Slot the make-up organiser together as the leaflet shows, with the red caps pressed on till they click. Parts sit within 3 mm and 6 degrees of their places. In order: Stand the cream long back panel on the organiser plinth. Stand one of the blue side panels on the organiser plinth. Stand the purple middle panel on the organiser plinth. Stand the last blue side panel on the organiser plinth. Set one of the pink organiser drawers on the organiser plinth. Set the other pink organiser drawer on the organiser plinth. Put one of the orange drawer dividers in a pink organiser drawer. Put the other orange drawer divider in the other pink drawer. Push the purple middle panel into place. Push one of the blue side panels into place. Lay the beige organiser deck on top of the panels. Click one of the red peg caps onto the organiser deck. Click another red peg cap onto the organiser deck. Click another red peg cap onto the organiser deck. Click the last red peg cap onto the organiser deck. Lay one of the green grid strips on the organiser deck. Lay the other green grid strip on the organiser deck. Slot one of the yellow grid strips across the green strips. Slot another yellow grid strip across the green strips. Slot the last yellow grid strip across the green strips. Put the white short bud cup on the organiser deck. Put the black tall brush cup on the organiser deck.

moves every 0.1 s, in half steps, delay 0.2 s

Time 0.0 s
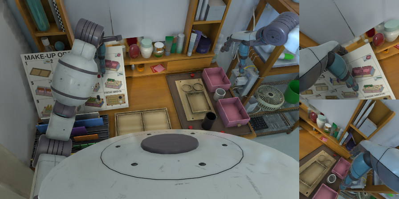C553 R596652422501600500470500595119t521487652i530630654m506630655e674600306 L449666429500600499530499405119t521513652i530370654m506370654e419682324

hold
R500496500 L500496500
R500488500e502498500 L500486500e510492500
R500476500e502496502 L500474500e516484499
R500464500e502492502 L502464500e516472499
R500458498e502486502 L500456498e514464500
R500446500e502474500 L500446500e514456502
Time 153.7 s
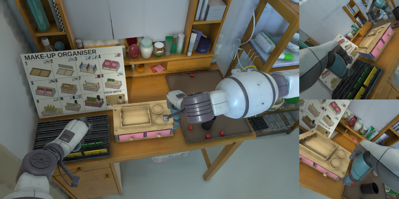C553 R535684368499600504479496598053t522504653i522599655m509554593e654624368 L444680339497591541466538414020t521462653i529422655m505422654e463603194

R586560492498496498500t500511500i501489500
R564562496500496500500t500511500i501490500
R538558496500496500500t500511500i501495500
R518544497t500511500i501496500
R502522500t500511500i500498500
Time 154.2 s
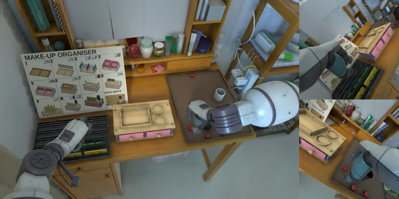C553 R555697367499600504476496597031t522518653i523585655m509554593e672627367 L444680339497591541466538414020t521462653i529422655m505422654e463603194

Rt500511500
R500500500t500503499i500495499m500500499
Rt500500499i500500501m499500500
Rt500502500i500501500
Rt500504500i500498500
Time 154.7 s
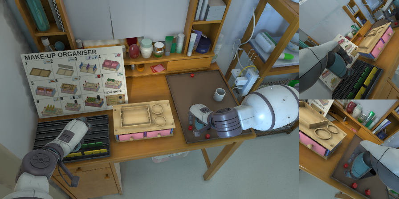C553 R556701367499600504475496597017t521530653i523580654m509554593e675630366 L444680339497591541466538414020t521462653i529422655m505422654e463603194

Rt501512498i502490497m500500497
Rt500501500i500501500m501500500
Rt499499501
Rt499496501m500500502
R498502502
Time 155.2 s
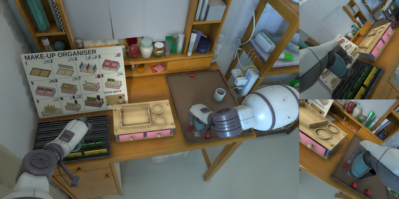C553 R556701367499600504475496597011t522535653i524580654m509554592e675630366 L444680339497591541466538414020t521462653i529422655m505422654e463603194

R498510511e496494503
R495520517
R494530515
R497534507
R501526504
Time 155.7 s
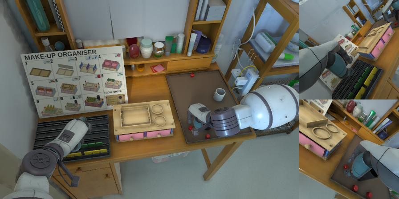C553 R555704369499600504475496597014t521534653i523582655m508554593e674629366 L444680339497591541466538414020t521462653i529422655m505422654e463603194

R500516502
hold
hold
R502516502t501500501
hold
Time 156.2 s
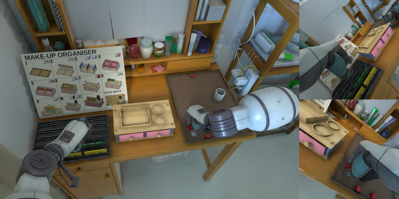C553 R554707369499600503475497597014t521534653i523582655m508554593e674631364 L444680339497591541466538414020t521462653i529422655m505422654e463603194

Rt502500501
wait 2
R502512500t502499501
R500506498
R499500496502500500500
R499498496t502498501e495496505
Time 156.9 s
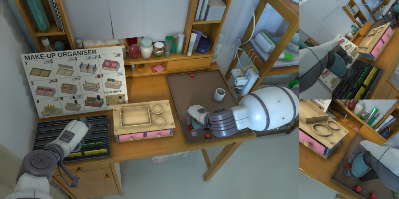C553 R554707369499600502475498597013t521535653i523582655m508554593e674631365 L444681339497591541466538414020t521462653i529422655m505422654e463603194

R499496496e495494505
Rt501498500
Rt500499500
Rt499500499
R500502500
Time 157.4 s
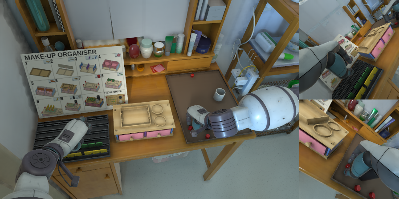C553 R554706369499600503475497597014t523533654i523582655m508554593e674631365 L444680339497591541466538414020t521462653i529422655m505422654e463603194

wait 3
Rt499503500i500497500
Rt499505500i500496500
Ri500496500
Rt500504500i500496500
Rt500504500i500496500
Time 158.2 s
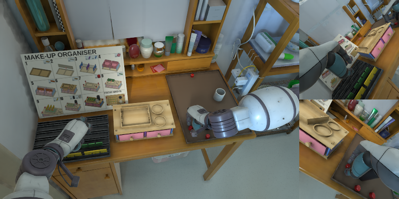C553 R554707369499600503475497597010t521536653i523579655m508554593e673630365 L444680339497591541466538414020t521462653i529422655m505422654e463603194

Rt500504500i500495500
Rt500504500i501495500
Rt500502499i500497499m500500499
Rt501505498i501495498m500500497
Rt501509497i501491497m500499496
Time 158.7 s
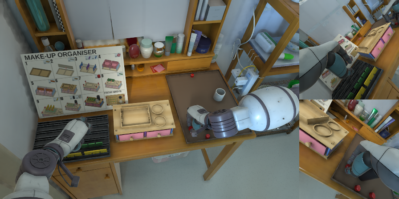C553 R554707369499600503475497597004t521540654i524575656m508554593e673630365 L444680339497591541466538414020t521462653i529422655m505422654e463603194

Ri501492497m500500496
Rm500500496
Ri501492498m500500496
Rt501509498m500500496
Rm500500496
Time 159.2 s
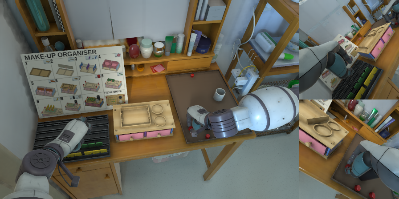C553 R554707369499600503475497597003t521541653i524574654m509554588e673631365 L444680339497591541466538414020t521462653i529422655m505422654e463603194

hold
R500496500m500500496
R500488500
R500482500m500500497
R498482500m500501498
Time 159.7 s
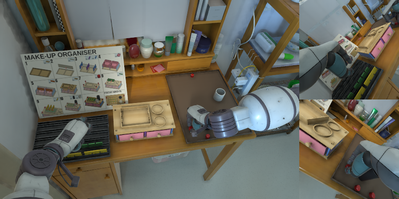C553 R554706369499600503475497597003t521541653i524574655m509554582e674630365 L444680339497591541466538414020t521462653i529422655m505422654e463603194

R498486500
hold
hold
hold
R500482498
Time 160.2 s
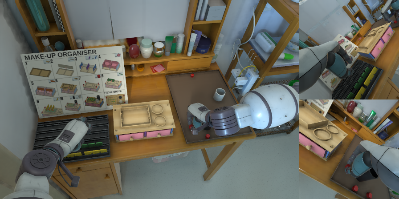C553 R554703369499600503475497597003t521541653i524574655m509555579e674629366 L444680339497591541466538414020t521462653i529422655m505422654e463603194

R496462499
R481440497e482476515
R466430493e464472518
R443430489e443478513
R429444485e428488504
